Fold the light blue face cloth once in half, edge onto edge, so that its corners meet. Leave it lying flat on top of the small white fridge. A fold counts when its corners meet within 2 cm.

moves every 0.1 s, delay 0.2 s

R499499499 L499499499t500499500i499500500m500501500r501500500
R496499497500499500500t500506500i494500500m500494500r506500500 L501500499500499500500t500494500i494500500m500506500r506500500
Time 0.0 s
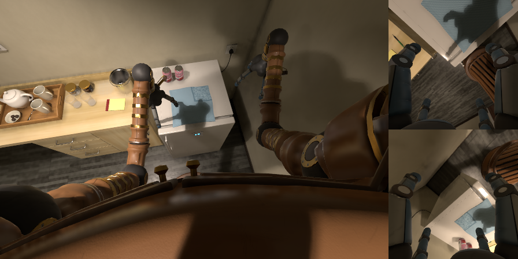C569 R587704404500600500402500483196t500390679i609500679m500609679r391500679e574662304 L445709363500600500598500517195t500610679i610500679m500390679r390500679e438671264

R490501494500497500500t500512500i489500500m500489500r511500500 L503501498500497500500t500488500i488500500m500512500r512500500
R480504489500493500500t500511500i489500500m500489500r511500500 L506503498500493500500t500489500i488500500m500512500r512500500
R470506483500489500500t500509500i489500500m500489500r511500500 L510505499500489500500t500491500i489500500m500511500r511500500
R462508479500487500500t500506500i489500500m500489500r511500500 L513506499501487500500t500494500i489500500m500511500r511500500
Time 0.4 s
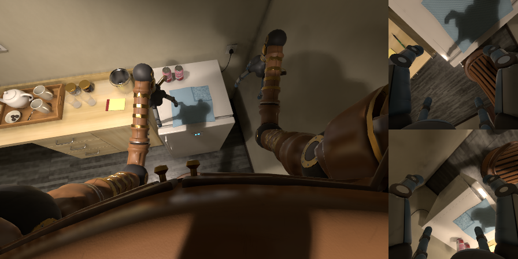C569 R584704403500600500402500479182t500399679i601500679m500601679r399500679e574662303 L446709363500600500598500521181t500601679i601500679m500399679r399500679e438671264

R457510477500485500500t500505500i489500500m500489500r511500500 L515507499501485500500t500495500i489500500m500511500r511500500
R455510476500484500500t500505500i489500500m500489500r511500500 L516507498500484499500t500495500i489500500m500511500r511500500
R455510475500484500500t500507500i489500500m500489500r511500500 L517507499500484499500t500493500i489500500m500511500r511500500
R456511476500484500500t500508500i489500500m500489500r511500500 L517507500500484500500t500492500i489500500m500511500r511500500
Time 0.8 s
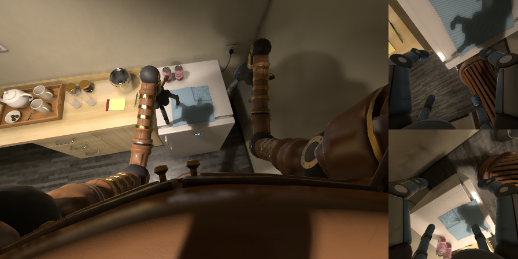C569 R567708394500600500409500459161t500408679i588500679m500588679r412500679e568667295 L453712363500600500591500542159t500592679i587500679m500413679r413500679e439671263

R458511477500483500500t500508500i489500500m500489500r511500500 L516507499501484500500t500491500i488500500m500512500r512500500
R460510479500483500500t500508500i489500500m500489500r511500500 L514506499501484499500t500491500i488500500m500512500r512500500
R464509481500483500500t500509500i489500500m500489500r511500500 L513506499500483499500t500491500i488500500m500512500r512500500
R465509481500486500500t500509500i488500500m500488500r512500500 L513506499500486500500t500491500i488500500m500512500r512500500
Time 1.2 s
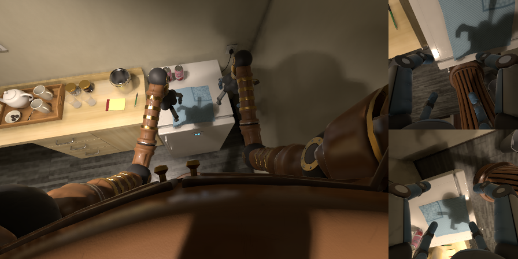C569 R550713385500600500421501439141t500416679i576500679m500576679r424500679e561671285 L460715363500600500579500561139t500584679i576500679m500424679r424500679e441671264

R464510480500491501500t500509500i488500500m500488500r512500500 L513507499501491500500t500491500i488500500m500512500r512500500
R467510482500494501500t500509500i488500500m500488500r512500500 L512507499501494500500t500490500i488500500m500512500r512500500
R472510485500495500500t500511500i487500500m500487500r513500500 L510508499500496500500t500488500i488500500m500512500r512500500
R481509489500497500500t500512500i487500500m500487500r513500500 L507506499500497499500t500488500i487500500m500513500r513500500
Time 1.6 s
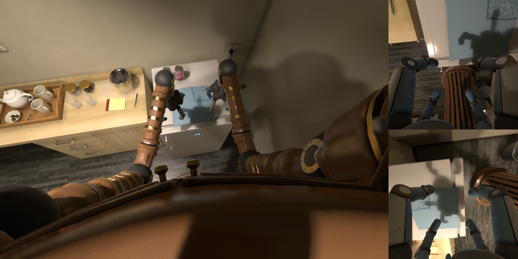C569 R532718376500600501436501423113t500428679i561500679m500561679r439500679e556673278 L467719363500600500564500577111t500571679i560500679m500440679r440500679e443671264

R488507493500498500500t500512500i487500500m500487500r513500500 L504504499500498499500t500488500i487500500m500513500r513500500
R493503496t500513500i487500500m500487500r513500500 L502502499t500487500i487500500m500513500r513500500
Rt500513499i487500499m500487499r513500499 L501500499t500487500i488500500m500512500r512500500
Rt500513499i494500499m500494499r506500499 L500499499501500500500t500487500i494500500m500506500r506500500
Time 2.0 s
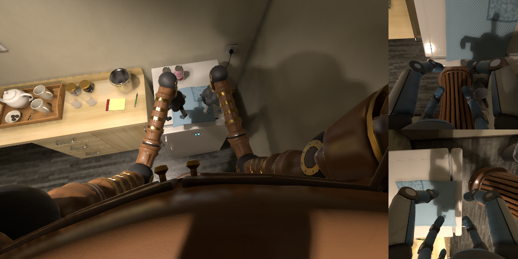C569 R525722373501600500440501420084t500443679i546500679m500546679r454500679e554673275 L469722364500600500560500580081t500556679i545500679m500455679r455500679e444671264

Rt500513500i495500500m500495500r505500500 Lt500487500i496500500m500504500r504500500
Rt500512500 Lt500496498i493500497m500507497r507500497
Rt500502499i492500498m500492498r508500498 Lt500487494i478500490m500522490r522500490
Rt500512494i477500490m500477490r523500490 Lt500496500i499500500m500501500r501500500
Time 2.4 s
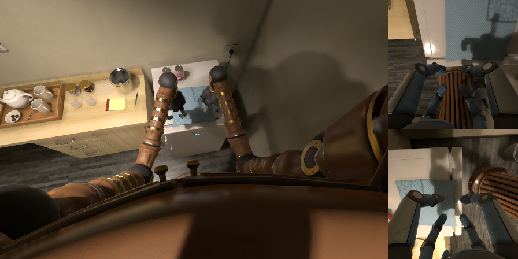C569 R524722372501600500440501420058t500460679i537500679m500537679r463500679e554673274 L470722364500600500560500580055t500539679i536500679m500464679r464500679e444671264

R500499498t500503499i496500498m500496498r504500498 L499499498t500490497i491500496m500509496r509500496
Rt500512497i489500495m500489495r511500495 Lt500484493i482500490m500518490r518500490
Rt500494503i513500505m500513505r487500505 Lt500502501i505500502m500495502r495500502
R499499498t500496502 L500499498t500508504i515500506m500485506r485500506
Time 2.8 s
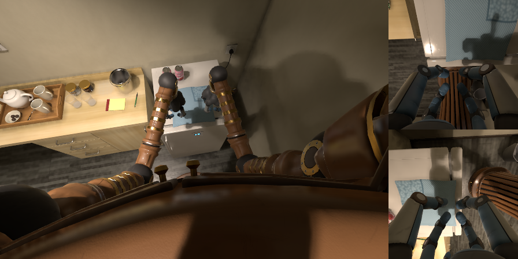C569 R524722372500600500440501420036t500468676i523500674m500524674r476500674e554673274 L469722363500600500560500580035t500530676i525500675m500475675r475500675e444671264

Rt500494503 Lt500512506i520500509m500480509r480500509
Ri505500502m500505502r495500502
R500503499e502504504 L499504499t500501501e500503503
R500510499e502510504 L499510499e500510503
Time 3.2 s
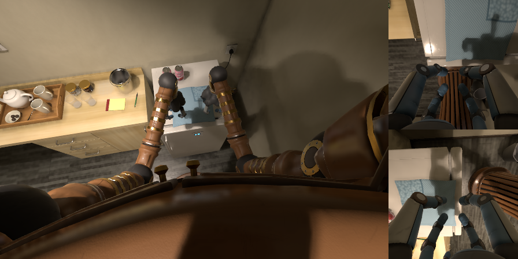C569 R524722372500600500439501420049t500465678i534500678m500534678r466500678e554673274 L469722363500600500560500580047t500534678i533500678m500467678r467500678e443671264

R500517499e501517503 L500517499e501517503
R499522499e500520503 L500522499e501520502
R500525499e500521502 L500525499e500520502
R500522499e500520502 L499522499e500520502
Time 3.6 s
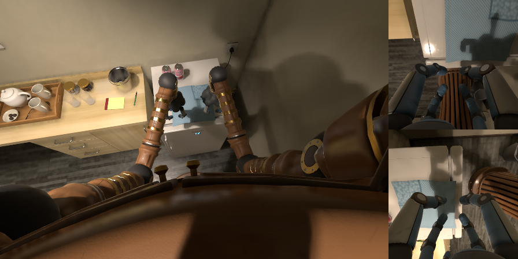C569 R524722372500600500440501420050t500465679i535500679m500535679r465500679e554672274 L469722363500600500560500580049t500535679i535500679m500465679r465500679e443670264

R500520498e500520502 L499520498e500520502
R499519498e501520503 L500519498e500520502
R499519499e501520503 L500519499e501520502
R500519499e500520503 L500520499e501520503
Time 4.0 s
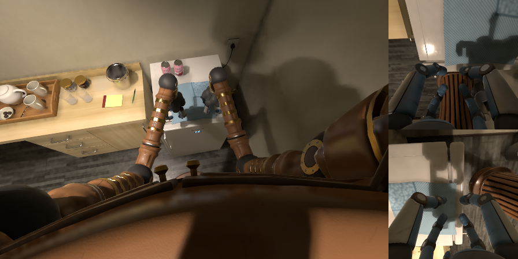C569 R524724372501600500439501420050t500465679i535500679m500535679r465500679e554672274 L469723363500600500560500580049t500535679i535500679m500465679r465500679e443670263

R500520499e500520503 L500520499e500520502
R500520499e501520503 L499520499e500520502
R500519499e501520503 L499519499e501520502
R499517499e501520503 L500517498e501520503
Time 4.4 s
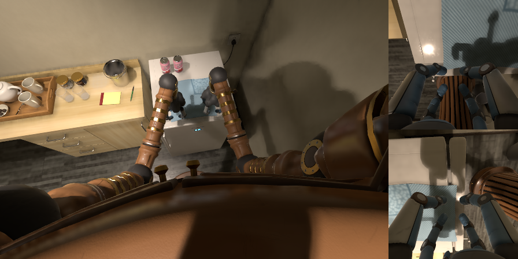C569 R524724372500600500440501420050t500465679i535500679m500535679r465500679e554672274 L469723363500600500560500580049t500535679i535500679m500465679r465500679e443670264

R499512499e501519504 L500512499e501519504
R500505499 L499505499
hold
hold
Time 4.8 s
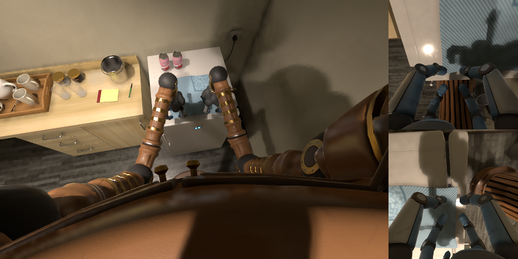C569 R524722372500600500439501420050t500465679i535500679m500535679r465500679e554673274 L469722363500600500560500580049t500535679i535500679m500465679r465500679e443670264

hold
hold
R500505499 L500505500
R500510499 L501511500
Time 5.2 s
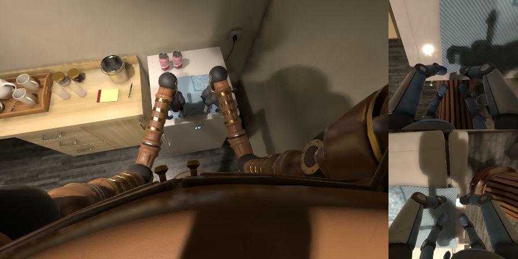C569 R524722372500600500439501420050t500465679i535500679m500535679r465500679e554673274 L469722363500600500560500580049t500535679i535500679m500465679r465500679e443671264

R500516499 L502517500
R500519499 L501519500
R500517499 L500517499
R500513499 L500513499
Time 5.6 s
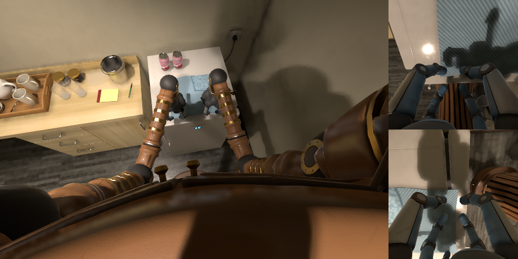C569 R524728372501600500440500420050t500465679i535500679m500535679r465500679e554673274 L470728364500600500560500580049t500535679i535500679m500465679r465500679e444671264

R500508499 L500509499
R500505499 L500505499
hold
hold
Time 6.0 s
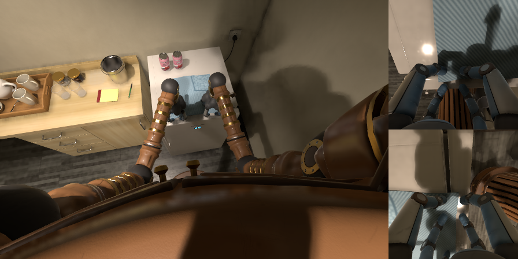C569 R525733373500600500440501420050t500465679i535500679m500535679r465500679e554674273 L470733364500600500560500580049t500534679i535500679m500465679r465500679e443671263

R499502499t500502500i497500500m500497500r502500500 L500502499t500498500i498500500m500503500r503500500
R498502500t500505500i495500500m500495500r505500500 L500503500t500496500i495500500m500505500r505500500
R498502501 L500503501
R498502501499499500500t500504500i495500500m500495500r504500500 L500502501t500496501i496501501m500505500r505500500
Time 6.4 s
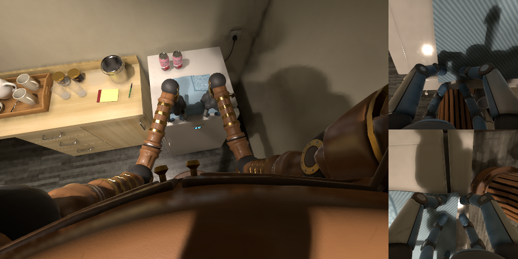C569 R524733373500600501439501420048t500466678i534500679m500534679r466500678e554674273 L470733365500600501560499580047t500533678i534499678m500466679r466500679e443671263

R498502500t500504500i495500500m500495500r504499500 L501502500t500496501i496501501m500505500r505500500
R498502500t500504501i495500500m500495500r504499501 L501502500t500496501i496501501m500505500r505500500
R498502500t500503501i495500500m500495500r504499501 L500503501t500495500i495501500m500505500r505500500
R498502500t500504501i495500500m500495500r504499501 L500503501t500495500i495501500m500505500r505500500
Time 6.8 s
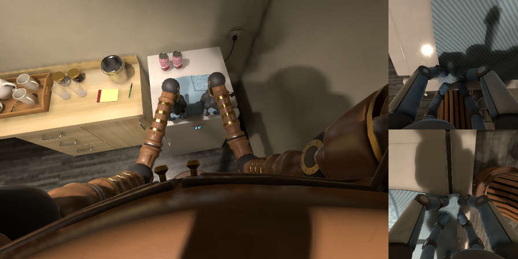C569 R524733374500600501440501420036t500473678i528500679m500528679r471501678e554673274 L471733366500600501560499580035t500527679i527499679m500472679r472500679e444671264

R498502500t500504500i495500500m500495500r505499500 L500503500t500495500i496501500m500505500r505500500
R498502501t500505500i494500500m500494500r505499500 L500503500t500495500i496501501m500506500r506500500
Rt500505500i494500500m500494500r506499500 L500503500t500501500i496500501m500506500r506500500
R499502500i494500500m500494500r505499500 L500503500t500502500i496500501m500506500r506500500
